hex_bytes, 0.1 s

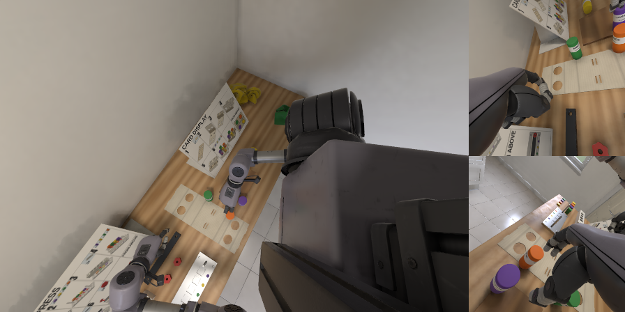R -5 830 83, 0 100 0, -38 0 -93, 72, tips 15 3 124, 24 90 125, 5 90 125, -11 40 66, -27 37 60. L -292 801 -105, 0 99 -14, 0 -14 -99, 0, tips 33 -78 95, 26 -110 121, 5 -40 64, -11 -38 59, -27 -36 55. Base. Camera 1853, 0 94 34, 100 0 0

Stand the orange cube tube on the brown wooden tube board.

8008008008008008003FC800800800800800800800800800800800800800800800800800800800800800FFF8008008008008008008008008008008008008008008008628E0732
